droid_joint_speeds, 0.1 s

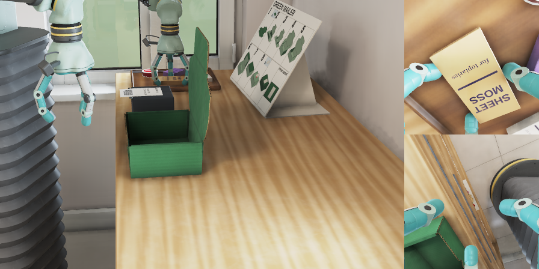R joints 110 48 -111 115 127 -94 -58, 444 -238 951, 0 0 -100, -87 50 0, 74, tips 0 -45 147, 39 23 146, -39 22 147. L joints 73 85 -94 89 -114 81 91, 363 589 799, 0 -1 -100, -35 94 -1, 80, tips 0 49 147, 40 -24 146, -42 -24 146. Torso joints 335. Base. Camera 1042 -1345 1355, -27 90 -34, 96 28 0

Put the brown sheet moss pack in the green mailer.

[0.00, 0.00, 0.00, 0.00, 0.00, 0.00, 0.00, 0.48, 0.000, 0.000, 0.000, 0.000, 0.000, 0.000, 0.000, 0.000, 0.000, 0.00, 0.00, 0.00, 0.00, 0.00, 0.00, 0.00, 0.61, 0.000, -0.054, -0.015, -0.068, 0.035, -0.015, 0.070, 0.040, -0.015, 0.000, 0.000, 0.000, 0.00]
